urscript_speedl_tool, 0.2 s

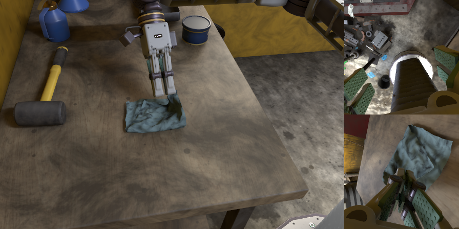R -1 457 532, 21 74 -64, -22 67 71, 2. L 364 365 -141, 0 100 0, -83 0 56, 112. Camera 1415, 3 72 70, 100 -4 0

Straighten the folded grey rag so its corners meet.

speedl(in_tool([0.003, 0.072, -0.003, 0.19, -0.01, 0.00]), a=5) # right
rq_move(254) # right
speedl(in_tool([0.000, 0.000, 0.000, 0.00, 0.00, 0.00]), a=5) # left
rq_move(0) # left
